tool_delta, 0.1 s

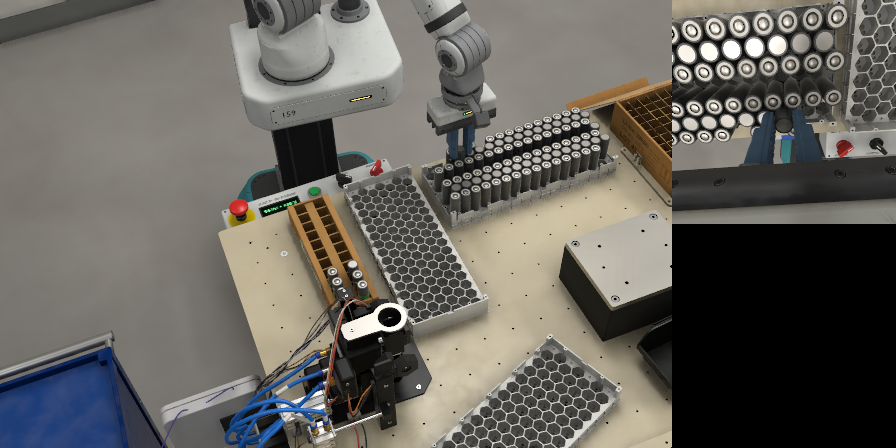R 126 1057 1067, 0 100 0, -94 0 -34, 17. Camera 1144, -7 76 65, 100 9 0

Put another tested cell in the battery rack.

R500500502500500500483
